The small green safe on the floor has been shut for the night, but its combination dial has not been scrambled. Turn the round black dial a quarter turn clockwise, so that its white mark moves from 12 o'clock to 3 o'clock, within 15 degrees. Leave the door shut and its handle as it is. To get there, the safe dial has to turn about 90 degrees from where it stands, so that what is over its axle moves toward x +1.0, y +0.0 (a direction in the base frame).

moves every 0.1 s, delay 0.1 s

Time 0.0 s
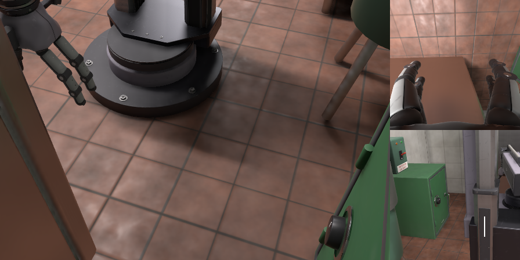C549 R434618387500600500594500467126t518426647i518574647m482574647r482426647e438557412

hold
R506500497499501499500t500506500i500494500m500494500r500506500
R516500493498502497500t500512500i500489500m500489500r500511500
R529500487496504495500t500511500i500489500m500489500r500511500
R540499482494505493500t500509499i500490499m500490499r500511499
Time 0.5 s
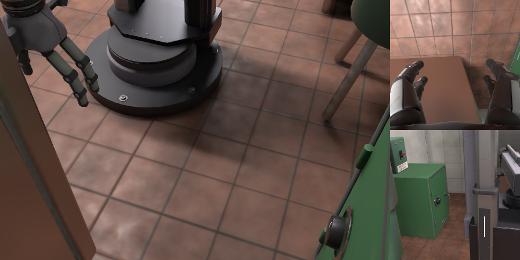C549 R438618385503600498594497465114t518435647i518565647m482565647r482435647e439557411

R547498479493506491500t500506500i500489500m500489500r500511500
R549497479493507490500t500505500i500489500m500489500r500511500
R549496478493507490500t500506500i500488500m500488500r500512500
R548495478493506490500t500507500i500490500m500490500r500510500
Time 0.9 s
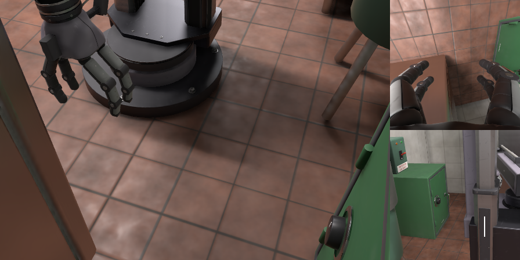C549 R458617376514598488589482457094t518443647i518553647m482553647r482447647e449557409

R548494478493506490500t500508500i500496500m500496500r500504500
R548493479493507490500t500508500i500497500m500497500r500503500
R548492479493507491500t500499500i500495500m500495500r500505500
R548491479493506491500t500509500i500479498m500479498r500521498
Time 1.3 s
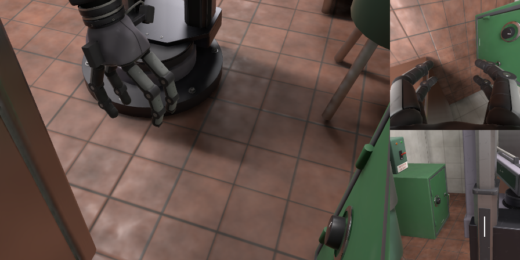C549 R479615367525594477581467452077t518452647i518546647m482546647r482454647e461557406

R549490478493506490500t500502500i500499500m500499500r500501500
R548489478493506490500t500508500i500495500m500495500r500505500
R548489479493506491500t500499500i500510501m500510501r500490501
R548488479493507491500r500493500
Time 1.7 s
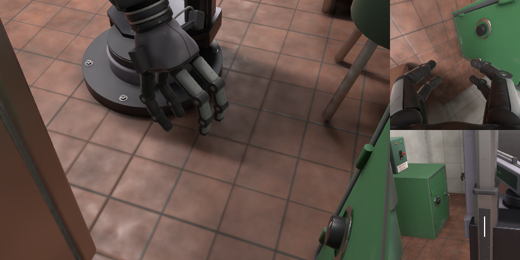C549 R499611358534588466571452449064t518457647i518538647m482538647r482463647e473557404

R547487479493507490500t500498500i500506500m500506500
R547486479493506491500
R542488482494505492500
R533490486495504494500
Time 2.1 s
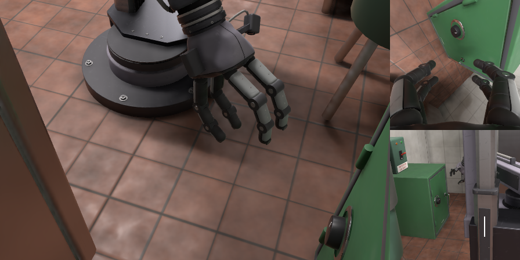C549 R519606349541579455560439448072t518456647i518544647m482544647r482456647e486557402

R519493492497502496500
hold
R501499500500500499500
hold
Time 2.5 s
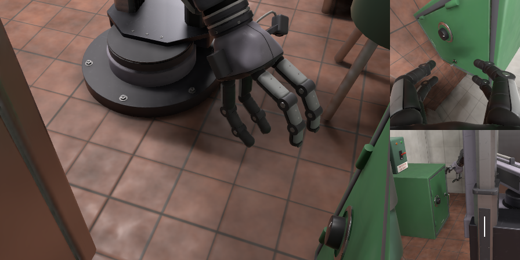C549 R526603346543576451555435448072t518456647i518544647m482544647r482456647e493557400

hold
R500501500
R500503500e500504500
R500507500e500508501
R500511500e500512501
R500515500e500516500
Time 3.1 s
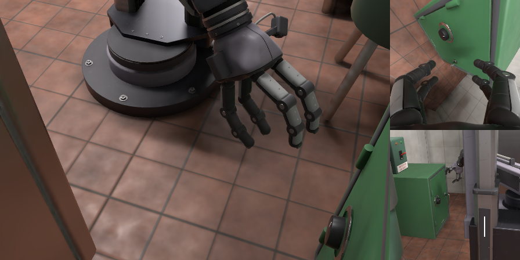C549 R526605346543576451555435448072t518456647i518544647m482544647r482456647e492558400

R500519500e500519500
R500522500e500521500
R500525500e501522499
R500528500e502523498
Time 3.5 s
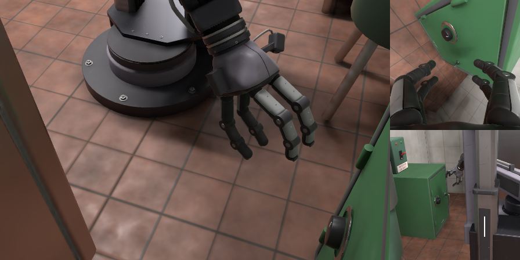C549 R526612346543576451555435448072t518456647i518544647m482544647r482456647e492566400

R500529500e502523498
R500529500e502523498
R500527500e501523500
R500526499e500523500
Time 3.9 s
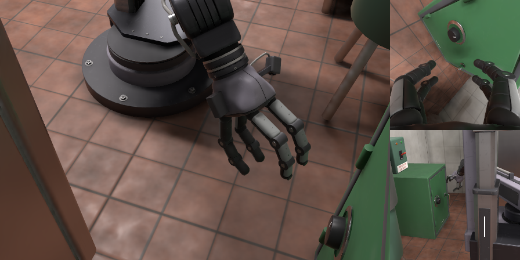C549 R526623346542577452556436447072t518456647i518544647m482544647r482456647e493576400

R500526499e500523500
R500528500e501523499
R500527500e501523500
R500528500e500523500
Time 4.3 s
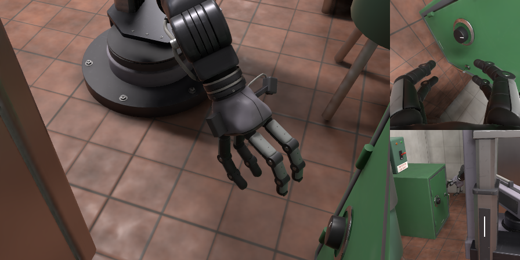C549 R526633346542577452556436447072t518456647i518544647m482544647r482456647e493585400

R500527500e500523500
R499526500e500523501
R500526500e500523501
R500526500e500523500
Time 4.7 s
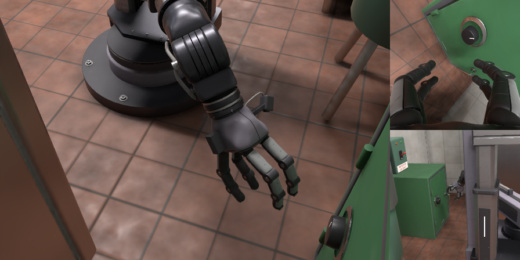C549 R526643346542577452556436447072t518456647i518544647m482544647r482456647e493596400

R500527500e501523500
R500527500e501523500
R500527500e501523500
R500527500e501523500
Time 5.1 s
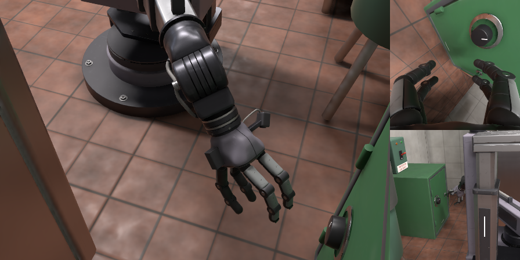C549 R526653346543577452556436447072t518456647i518544647m482544647r482456647e493606400

R500527500e500523500
R500526500e500523500
R500526500e500523501
R500527500e500523500
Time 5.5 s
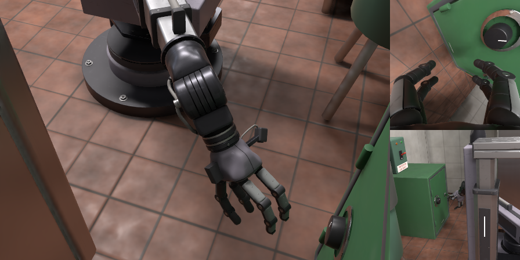C549 R526663346543577452556436447072t518456647i518544647m482544647r482456647e493616400

R500526500e500523500
R500526500e500523501
R500527500e501523500
R500526500e500523500
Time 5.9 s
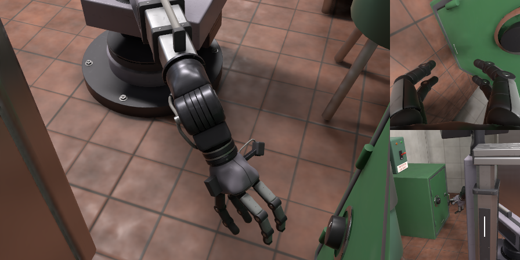C549 R526673346543577452556436447072t518456647i518544647m482544647r482456647e493626400

R500527500e500523500
R500527500e500523500
R500527500e500523500
R500525500e500523501
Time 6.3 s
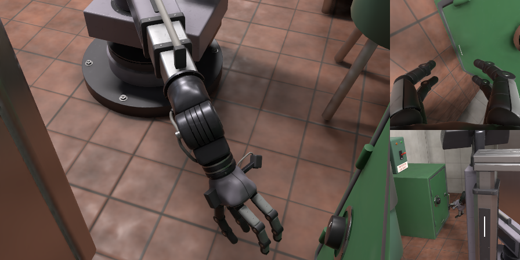C549 R526683346543577452556436447072t518456647i518544647m482544647r482456647e493636400

R500522500e499523503
R500518500e498521503
R500513500e499514502
R500507500e500508501
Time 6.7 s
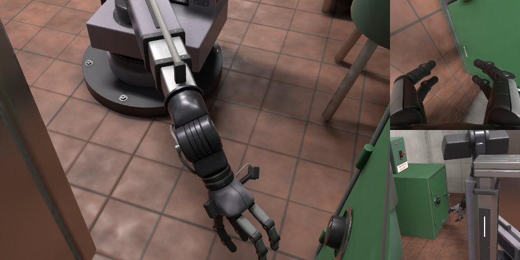C549 R526692346543576451555435448072t518456647i518544647m482544647r482456647e492645400

R500504500e500504501
hold
hold
R500499500500500499500
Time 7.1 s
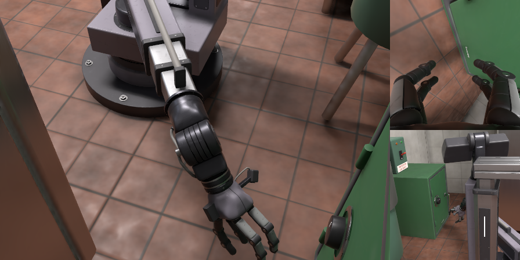C549 R526694346543575451555435448072t518456647i518544647m482544647r482456647e492647400

R502497500500501496500
R504494498501502493500
R507490497502502488500
R510486496503502484500
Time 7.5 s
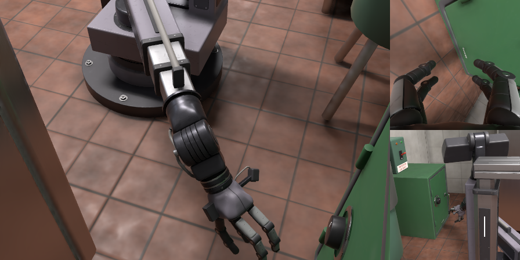C549 R528692346548573451549431446072t518456647i518544647m482544647r482456647e491647400

R511483496503502482500
R511481495503503481500
R511479496503503481500
R511479496503503482500
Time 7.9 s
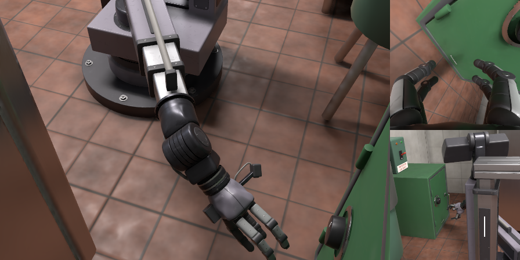C549 R533685344563561452528424441072t518456647i518544647m482544647r482456647e488647398

R511478496503502482500
R511476496503502482500
R511474496503503481500
R511474496503503482500
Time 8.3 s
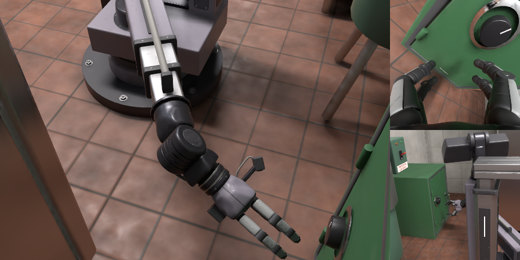C549 R538675343575545452506423437072t518456647i518544647m482544647r482456647e486647396

R512473496503503481500
R511473496502503482500
R509478497502502485500
R507483498501501489500
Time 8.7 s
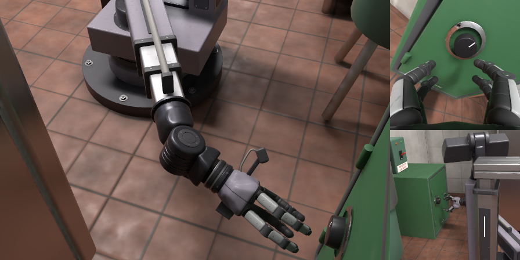C549 R543664341582527450483427434072t518456647i518544647m482544647r482456647e486647396

R504491499500501494500
hold
R500499500
hold
Rt500502500i500498500m500498500r500503500
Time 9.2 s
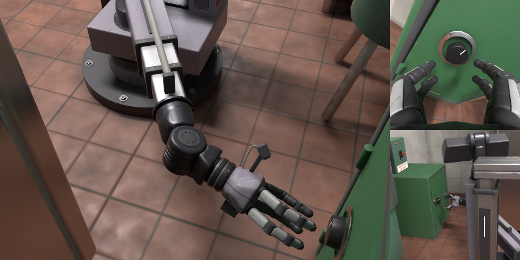C549 R544660340584521449477429433072t518456647i518544647m482544647r482456647e487647396

R504499498500499499500t500505500i500495500m500495500r500505500
R509498497
R515496495500498498500t500505500i500495500m500495500r500505500
R519495494499498497500t500505500i500495500m500495500r500505500
R519495494t500505500i500495500m500495500r500505500
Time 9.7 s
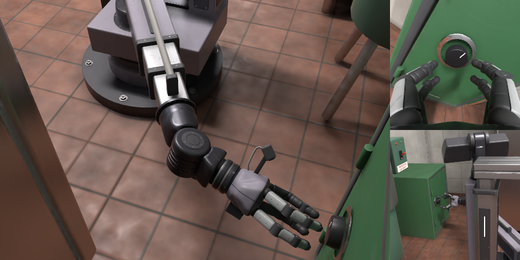C549 R548659339585519451477429433063t518461647i518539647m482539647r482460647e489647394

R516496496500499498500t500505500i500495500m500495500r500505500
R512497498500499498500t500505500i500495500m500495500r500505500
R509498498t500505500i500495500m500495500r500505500
Rt500506500i500495500m500495500r500505500
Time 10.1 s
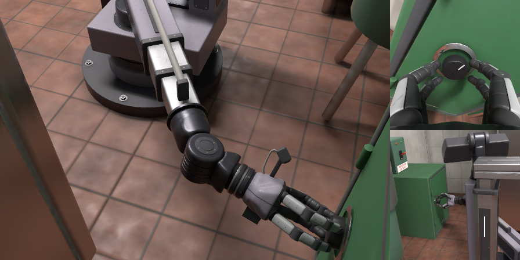C549 R554658338586517452476430433051t518467647i518534647m482534647r482466647e494647391

Rt500506500i500495500m500495500r500505500
Rt500506500i500494500m500494500r500505500
Rt500500499i500494500m500494500r500505500
Ri500499500m500494500r500505500
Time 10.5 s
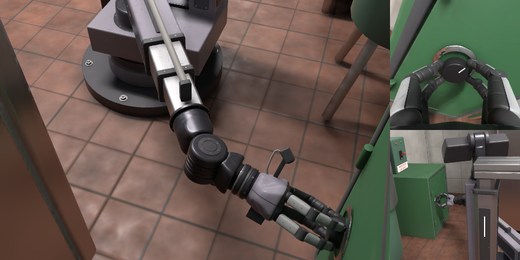C549 R556657337586516452476430433040t518472647i518529647m482528647r482472647e495647391

Rt500506499i500495499m500495499r500505499
Rt500513497i500486496m500487496r500513496
Rt500516496i500480494m500482494r500519494
R501500500503499498500i500481494m500482494
R500500500507498496500
R500500500512498493500r500517495
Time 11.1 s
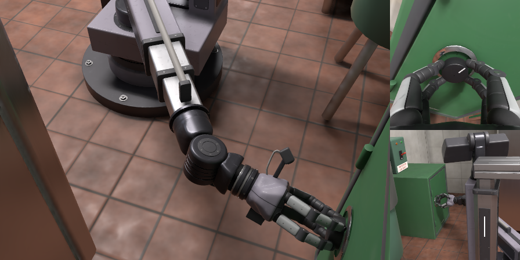C549 R556657337587516453476432431037t519474646i518527647m482526647r482474646e495647390

R501500499517498491500
R501500499523499489500
R500500499526499487500t500514496i500480494m500481494r500518495
R500499499528499487500t500516495i500478492m500479493r500520493
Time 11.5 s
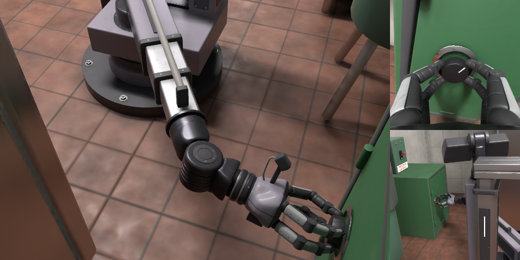C549 R556657337590516460470457415037t519474646i518527647m482526646r482475646e494647387

R501499499529499487500t500518494i500475491m500476491r500522492
R501500499528500488500t499519494i500474491m500475491r500524492
R500499499529500489500t499518494i500474490r500523492
R500499499529500489500
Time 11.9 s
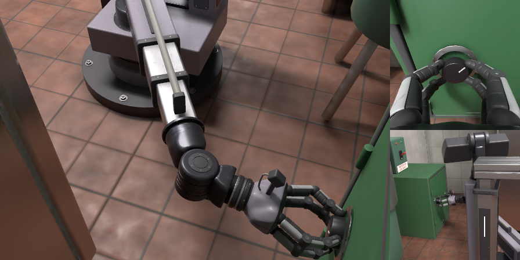C549 R556657337593517467466500406036t519474646i518526647m482525646r482475646e492647382

R501499499530499490500
R501500499530499491500
R500499499529499492500
R500499499526499493500
